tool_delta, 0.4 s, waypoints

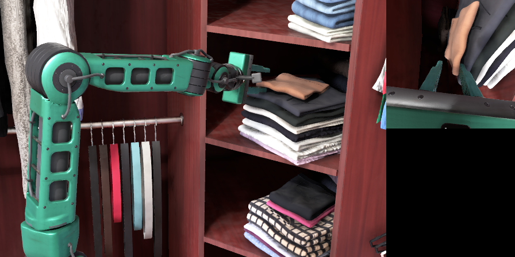R 197 472 1617, 56 26 79, -15 97 -21, 44. Camera 1009, 0 36 93, 100 -1 0

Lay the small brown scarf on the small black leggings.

R499486553496499500500
